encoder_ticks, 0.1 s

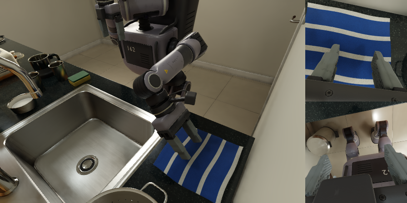R joints 157 -15 -123 48 -12 106 -126, 336 57 1135, 0 0 -100, 0 -100 0, 94. L joints -56 147 37 46 92 -89 -90, 558 557 967, 1 63 -78, 100 0 1, 56. Torso joints 207. Camera 830 678 1378, -58 -51 -64, -60 79 -9
3830,1880,646,2598,1909,3257,611,94,1416,3715,2473,2571,3100,1040,1018,56,207

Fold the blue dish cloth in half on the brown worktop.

3831,1880,646,2598,1909,3257,612,94,1379,3726,2477,2535,3100,1065,1011,56,207
